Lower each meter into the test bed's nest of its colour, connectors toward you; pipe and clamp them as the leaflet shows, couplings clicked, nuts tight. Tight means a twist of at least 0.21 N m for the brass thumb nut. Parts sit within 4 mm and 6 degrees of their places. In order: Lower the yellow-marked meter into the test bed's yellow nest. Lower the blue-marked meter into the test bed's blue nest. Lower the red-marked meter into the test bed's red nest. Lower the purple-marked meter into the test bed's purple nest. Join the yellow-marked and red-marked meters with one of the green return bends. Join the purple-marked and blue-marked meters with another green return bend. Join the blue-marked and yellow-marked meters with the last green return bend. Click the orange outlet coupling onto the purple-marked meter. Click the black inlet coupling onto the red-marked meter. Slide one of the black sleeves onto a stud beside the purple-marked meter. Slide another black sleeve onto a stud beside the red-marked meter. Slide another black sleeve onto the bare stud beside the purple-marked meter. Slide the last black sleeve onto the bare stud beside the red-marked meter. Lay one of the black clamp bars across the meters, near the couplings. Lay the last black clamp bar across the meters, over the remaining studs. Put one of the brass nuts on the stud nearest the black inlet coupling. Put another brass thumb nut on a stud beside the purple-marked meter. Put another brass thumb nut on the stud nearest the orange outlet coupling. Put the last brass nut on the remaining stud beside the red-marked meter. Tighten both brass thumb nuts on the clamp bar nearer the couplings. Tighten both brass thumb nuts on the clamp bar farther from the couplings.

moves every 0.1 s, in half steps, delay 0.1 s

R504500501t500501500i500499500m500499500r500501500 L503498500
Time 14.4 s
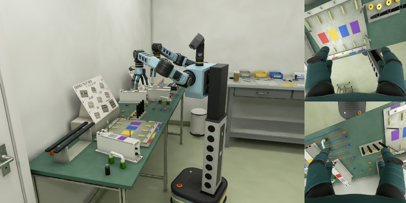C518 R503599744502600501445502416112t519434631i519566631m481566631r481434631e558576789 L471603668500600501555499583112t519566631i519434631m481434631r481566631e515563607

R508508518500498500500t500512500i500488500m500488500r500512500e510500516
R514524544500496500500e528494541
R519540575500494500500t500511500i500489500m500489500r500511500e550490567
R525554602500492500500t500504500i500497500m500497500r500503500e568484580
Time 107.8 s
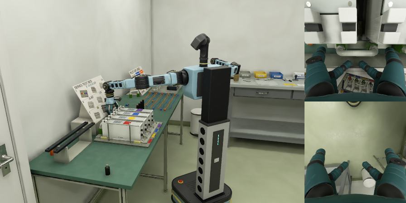C518 R654644853498599490406502535112t519426628i519573628m481525630r481475630e684595784 L419659683507600498471500404112t519574628i519427628m481484628r481516627e478593642

L538422597502536507500
L538430602502538507500
L535440594502534507500
L531450577503530505500
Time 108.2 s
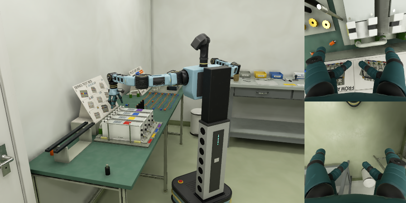C518 R654644854498599490406502535112t519426628i519573628m481525630r481475630e684595785 L424645696502600498455499411112t519574628i519427628m481484628r481516627e478592643

L522466551
hold
hold
hold
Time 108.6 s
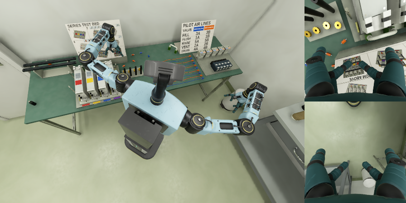C564 R682698349491599496479502598112t519426628i519573628m481525630r481475630e640650287 L435694460499600500400499502112t519574628i519427628m481484628r481516627e412647388

hold
hold
B502499497
B509498490
B518496479
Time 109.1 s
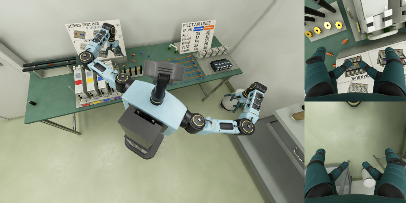C564 R682698349491599496479502598112t519426628i519573628m481525630r481475630e640650287 L436694461499600500400499503112t519574628i519427628m481484628r481516627e412647389

B528494467
B537491457
B545488448
B550486441
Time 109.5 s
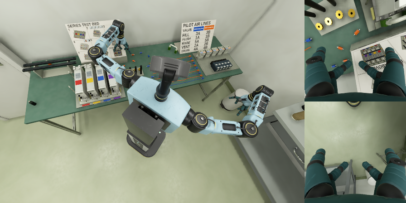C564 R692698342491600497488502599112t519426628i519573628m481525630r481475630e645650284 L456694474500600500401500511112t519574628i519427628m481484628r481516627e427647405

B554485435
B557484432
L499498496500502500500 B558484431
B557484432
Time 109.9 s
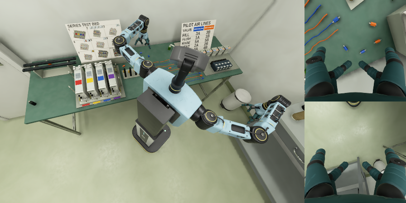C564 R715698321490600499508502600112t519426628i519573628m481525630r481475630e659650273 L512694499499600500405499531112t519574628i519427628m481484628r481516627e474647440

B554485435
B550486440
L496496495 B545489447
B537491456
